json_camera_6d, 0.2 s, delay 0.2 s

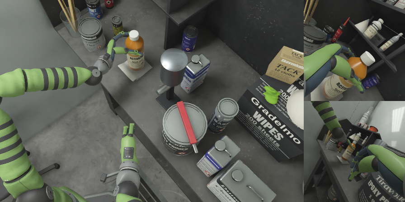R -84 139 1050, 3 -21 98, 5 -98 -22, 24, tips 15 22 147, 23 61 143, 6 61 143. L -70 -244 1184, 88 -21 42, 37 86 -36, 86, tips 14 11 144, 23 -89 145, 6 -90 145. Camera 1182, 0 -39 -92
{"right": {"position": [-0.084, 0.139, 1.050], "rotation": [-0.999, -0.050, 0.016, 0.045, -0.975, -0.215], "gripper": 0.024, "thumb": [0.015, 0.022, 0.147], "index": [0.023, 0.061, 0.143], "middle": [0.006, 0.061, 0.143]}, "left": {"position": [-0.070, -0.244, 1.184], "rotation": [0.288, -0.474, -0.832, 0.372, 0.856, -0.359], "gripper": 0.086, "thumb": [0.014, 0.011, 0.144], "index": [0.023, -0.089, 0.145], "middle": [0.006, -0.090, 0.145]}}

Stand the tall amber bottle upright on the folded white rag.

{"right": {"position": [-0.084, 0.139, 1.049], "rotation": [-0.999, -0.050, 0.016, 0.045, -0.975, -0.215], "gripper": 0.024, "thumb": [0.015, 0.021, 0.146], "index": [0.023, 0.061, 0.143], "middle": [0.006, 0.061, 0.143]}, "left": {"position": [-0.070, -0.239, 1.194], "rotation": [0.289, -0.474, -0.832, 0.372, 0.856, -0.358], "gripper": 0.071, "thumb": [0.019, -0.025, 0.149], "index": [0.021, -0.062, 0.140], "middle": [0.006, -0.071, 0.140]}}
